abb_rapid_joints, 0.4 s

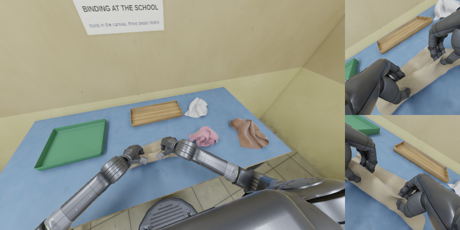R joints 11 28 -44 117 8 -66 50, 380 -63 38, 3 24 -97, 99 14 7, 5, tips 16 35 122, 20 54 124, 4 56 124, -12 53 121, -28 90 109. L joints 17 33 -53 118 8 -65 59, 379 62 39, 4 -24 -97, -99 14 -7, 15, tips 17 -26 124, 21 -56 124, 4 -58 125, -13 -54 122, -28 -90 109. Torso joints 370. Base. Camera 68 -22 663, 66 -19 -72, -27 -96 0
T_ROB_R: MoveAbsJ [11.0,28.3,-44.2,117.3,8.1,-65.5,49.8], vmax, fine, tool0;
T_ROB_R: g_MoveTo 4.6;
T_ROB_R: Set_thumb [15.7,35.3,122.1];
T_ROB_R: Set_index [20.4,53.9,124.0];
T_ROB_R: Set_middle [3.8,55.9,124.3];
T_ROB_R: Set_ring [-12.3,53.0,121.4];
T_ROB_R: Set_little [-28.0,90.3,108.9];
T_ROB_L: MoveAbsJ [17.3,33.0,-52.6,117.7,8.2,-64.7,58.7], vmax, fine, tool0;
T_ROB_L: g_MoveTo 15.3;
T_ROB_L: Set_thumb [16.6,-26.2,124.1];
T_ROB_L: Set_index [21.1,-55.6,123.5];
T_ROB_L: Set_middle [3.7,-57.5,125.3];
T_ROB_L: Set_ring [-12.6,-54.1,121.8];
T_ROB_L: Set_little [-28.2,-90.4,108.8];
Set_torso [370.4];
Set_base [0.0,0.0,0.0];

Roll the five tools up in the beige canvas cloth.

T_ROB_R: g_MoveTo 0.0;
T_ROB_R: Set_thumb [15.7,39.8,121.4];
T_ROB_R: Set_index [20.4,50.3,123.1];
T_ROB_R: Set_middle [3.8,53.5,123.8];
T_ROB_R: Set_ring [-12.4,51.4,121.4];
T_ROB_R: Set_little [-27.6,90.5,108.9];
T_ROB_L: MoveAbsJ [17.2,33.0,-52.7,117.4,8.1,-64.5,58.7], vmax, fine, tool0;
T_ROB_L: g_MoveTo 0.3;
T_ROB_L: Set_thumb [15.8,-36.2,121.7];
T_ROB_L: Set_index [21.0,-53.3,123.0];
T_ROB_L: Set_middle [3.8,-52.3,123.6];
T_ROB_L: Set_ring [-12.5,-51.6,121.9];
T_ROB_L: Set_little [-27.7,-90.6,108.9];
